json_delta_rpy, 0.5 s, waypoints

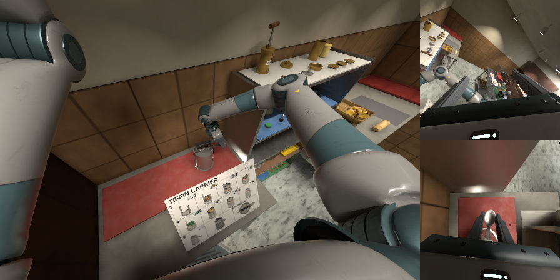R 645 -234 162, 2 -37 -93, -100 -7 1, 31. L 342 -88 990, -23 -94 -24, -63 -5 77, 128. Head -15 48. Camera 134 -21 808, 64 -17 -75, -26 -97 0

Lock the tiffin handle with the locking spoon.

{"right": {"position": {"x": -0.3, "y": 7.1, "z": 0.7}, "rotation": {"roll": 0.2, "pitch": 0.1, "yaw": -0.5}, "grip": 0.22}, "left": {"position": {"x": 0.0, "y": -0.2, "z": 0.0}, "rotation": {"roll": 0.0, "pitch": 0.0, "yaw": -0.6}}, "head": {"pan": -0.4, "tilt": -0.5}}
